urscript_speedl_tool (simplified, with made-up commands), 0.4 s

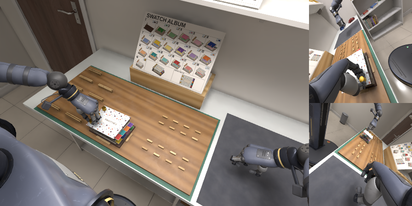R 349 633 233, 0 100 0, -88 0 48, 17, tips 17 24 107, 17 69 107, 6 43 74, -10 40 66, -21 39 60. L -266 660 456, -1 100 1, -95 -1 30, 12, tips 16 -33 124, 24 -59 125, 6 -59 125, -10 -40 62, -21 -39 56. Base. Camera 748, 3 76 65, 100 -3 0

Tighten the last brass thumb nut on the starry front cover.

right: speedl(in_tool([0.000, 0.000, 0.000, 0.00, 0.00, 0.00]), a=5)
right: rq_move(209)
right: set_thumb([0.000, 0.000, 0.000])
right: set_index([0.000, 0.000, 0.000])
right: set_middle([0.000, 0.000, 0.000])
right: set_ring([0.000, 0.000, 0.000])
right: set_little([0.000, 0.000, 0.000])
left: speedl(in_tool([0.003, 0.001, 0.000, 0.01, -0.01, 1.88]), a=5)
left: rq_move(255)
left: set_thumb([0.000, 0.000, 0.000])
left: set_index([0.000, 0.000, 0.000])
left: set_middle([0.000, 0.000, 0.000])
left: set_ring([0.000, 0.000, -0.006])
left: set_little([-0.001, 0.000, -0.004])
set_base([0.000, 0.000, 0.000])
